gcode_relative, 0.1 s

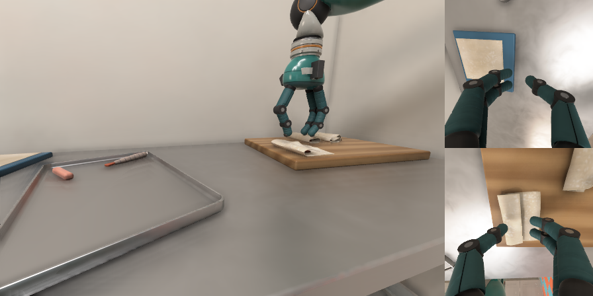R 505 -313 917, 0 0 -100, -3 -100 0, 36, tips 0 -27 146, 12 26 147, -12 26 147. L 507 308 936, 19 0 -98, -98 1 -19, 21, tips 0 20 145, 12 -19 146, -12 -18 147. Base. Head -18 12. Camera 183 -29 957, 93 -30 -21, -31 -95 0

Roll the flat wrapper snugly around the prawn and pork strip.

T1 G91 G1 X-0.5 Y1.8 Z-0.3 A-0.2 B0.1 C0.2 S36.5
T2 G91 G1 X0.0 Y0.0 Z0.0 A0.0 B0.0 C0.0 S21.8
